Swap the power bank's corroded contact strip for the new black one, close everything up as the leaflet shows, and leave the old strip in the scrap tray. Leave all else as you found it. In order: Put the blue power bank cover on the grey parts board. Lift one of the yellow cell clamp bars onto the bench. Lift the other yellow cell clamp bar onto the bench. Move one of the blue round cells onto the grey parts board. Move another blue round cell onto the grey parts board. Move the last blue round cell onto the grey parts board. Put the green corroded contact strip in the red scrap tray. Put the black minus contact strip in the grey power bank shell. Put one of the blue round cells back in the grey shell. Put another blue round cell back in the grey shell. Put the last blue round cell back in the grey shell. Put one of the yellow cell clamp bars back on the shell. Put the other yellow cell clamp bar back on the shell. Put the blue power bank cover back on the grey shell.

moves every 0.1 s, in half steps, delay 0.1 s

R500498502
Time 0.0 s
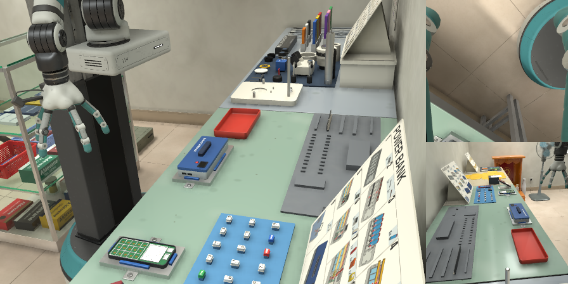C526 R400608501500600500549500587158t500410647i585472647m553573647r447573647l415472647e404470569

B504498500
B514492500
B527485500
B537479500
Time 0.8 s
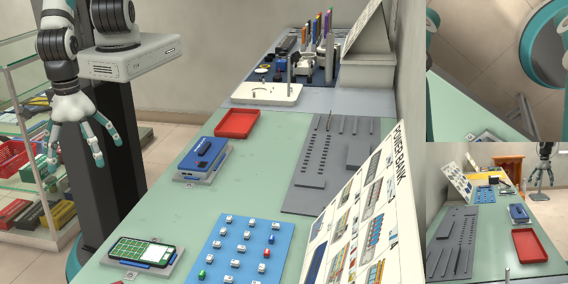C526 R415608477500600500549500587158t500410647i585472647m553573647r447573647l415472647e418470545

B517491500
R497496506
hold
hold
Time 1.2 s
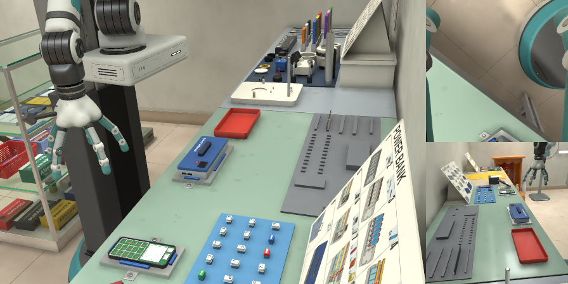C526 R417608474500600500549500587158t500410647i585472647m553573647r447573647l415472647e421470542

hold
hold
hold
hold
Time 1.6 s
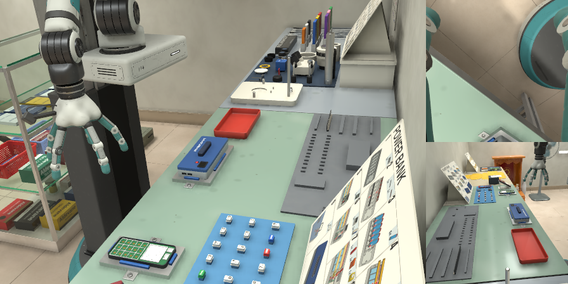C526 R417608473500600500549500587158t500410647i585472647m553573647r447573647l415472647e421470541

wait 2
Re501504506
R500496502e501508512
R500496502e501512516
Re502518518
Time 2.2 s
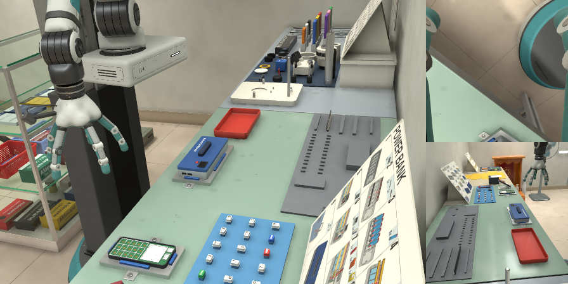C526 R417608473500600500549500587158t500410647i585472647m553573647r447573647l415472647e421472543

Re502522522
Re502524524
Re502526524
Re502528524
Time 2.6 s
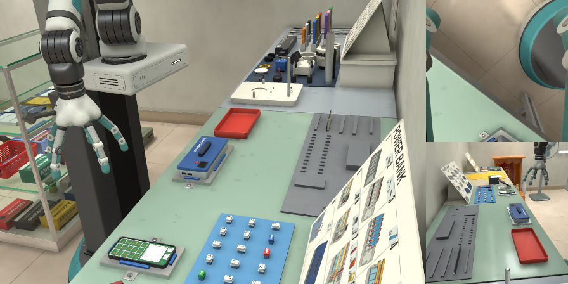C526 R417608473500600500549500587158t500410647i585472647m553573647r447573647l415472647e421477549

Re502528524
Re502526522
Re501524516
R500500500e501520512
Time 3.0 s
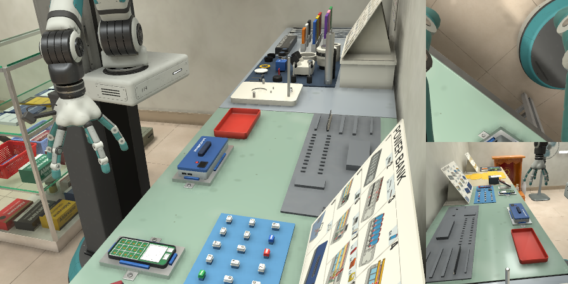C526 R417608473500600500549500587158t500410647i585472647m553573647r447573647l415472647e422483553

Re501514508
hold
hold
hold
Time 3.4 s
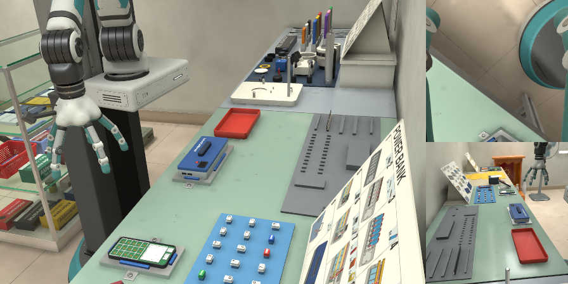C526 R417608473500600500549500587158t500410647i585472647m553573647r447573647l415472647e422485555

hold
Ri501500500l499500500
Ri507498497l493498497
Ri514496493l486496493
Ri523493485l477493485
Ri519494487l481494487
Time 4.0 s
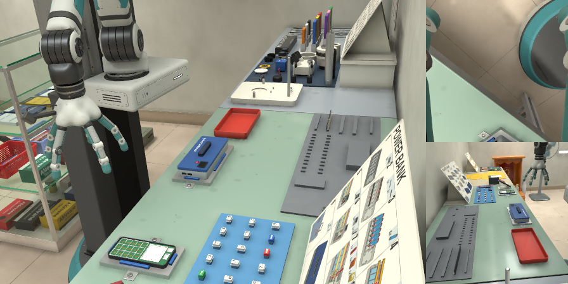C526 R417608473500600500549500587158t500410647i594470643m553573647r447573647l406470643e422485554

Ri513495490l487495490
Ri508497494l492497494
hold
hold
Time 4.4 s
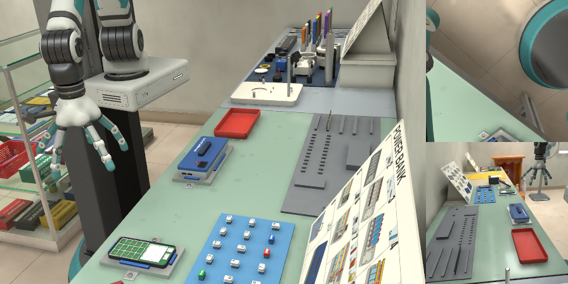C526 R417608473500600500549500587158t500410647i613463629m553573647r447573647l387463629e422485554

R525504516500514500500t500503500m498498500r502498500
R551510534500530500500t500506500m496495500r504495500
R562508543500536500500t500509500m495493500r505493500
R562508543500536500500t500510500m494492500r506492500
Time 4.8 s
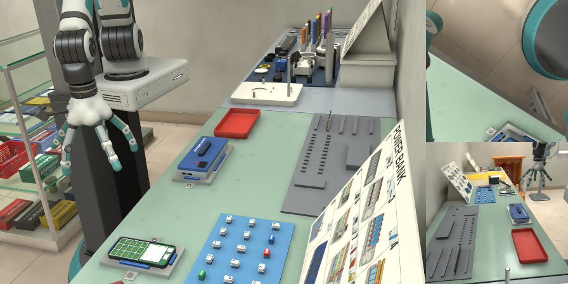C526 R426610479500600500564500577151t500416647i612464630m549568647r451568647l388464630e424483558

R562508541500536500500t500510500m494491500r506491500
R562510539500538498500t500507500m494491500r506491500
R563512539500538498500t500505500m494491500r506491500
R566514541500538500500t500505500m494491500r506491500
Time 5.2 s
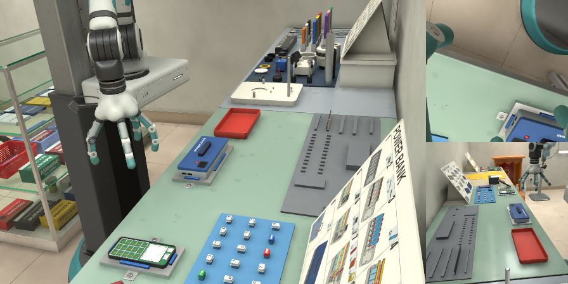C526 R442613489500600500585500552125t500427647i612464630m541556647r459556647l388464630e427482563

R566510543500538500500t500506500m498497500r502497500
R564508543500536498500t500507500m497497500r503497500
R562508543502536498500t500503500m500500499r500500499
R562508543502538498500t500502500i500500499m495494500r505494500l500500499
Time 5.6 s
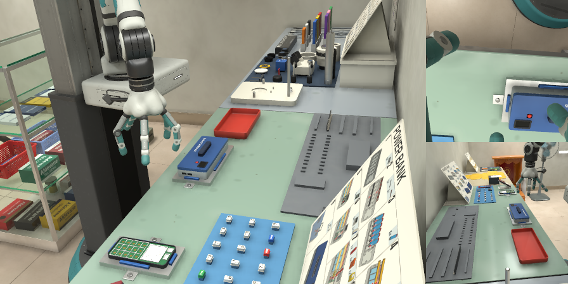C526 R457615499499600500597501526115t500433647i612464630m538552647r462552647l388464630e430481566

R564508541500538498500t500498500i501500499m500499500r500499500l499500499
R565506539500536498500t500502500m499499500r501499500
R564506541502536498500t500503500m499499500r501499500
R564508541502538498500t500512499i501500499m494492499r506492499l499500499
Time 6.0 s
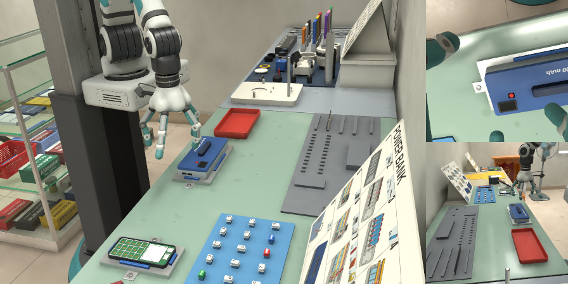C526 R471617508500600500600500497109t500435647i610464632m536550647r464550647l390464632e433481568

R563510539500538500500t500501500i503499497m500501500r500501500l497499497
R562510539500536500500t500500499i504499496l496499496
R551510536500530498500t500496500i504499496l496499496
R538510527502524498500t500499500i504499496m502502500r498502500l496499496
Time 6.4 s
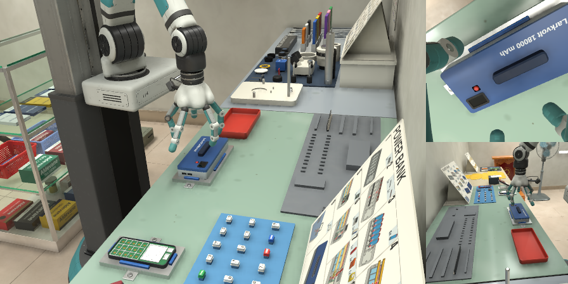C526 R484619516499600499596501472109t500437646i610465632m536551647r464551647l390465632e438482569

R519506514502514498500i504498496
hold
Ri503499497l496498496
Ri500500499
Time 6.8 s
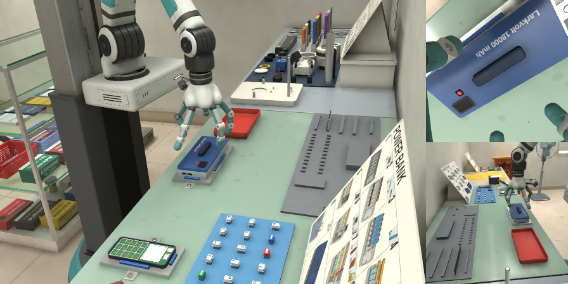C526 R486620517500600500595500468110t500437647i613463629m537551647r463551647l389464631e439482568

Rl497499497
Rl500500499
hold
R498498500i500500501l499500499
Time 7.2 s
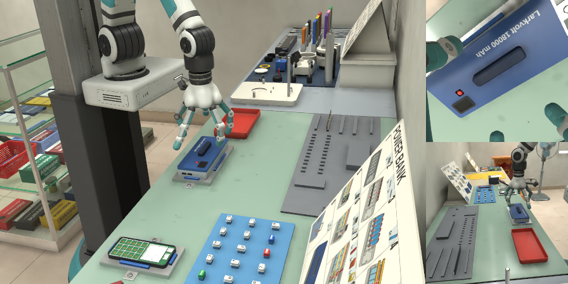C526 R486620517500600500595500468110t500437647i612464629m537551647r463551647l390464631e439482568

Rl496499496
Ri500500501l496499496
hold
Rl498499498
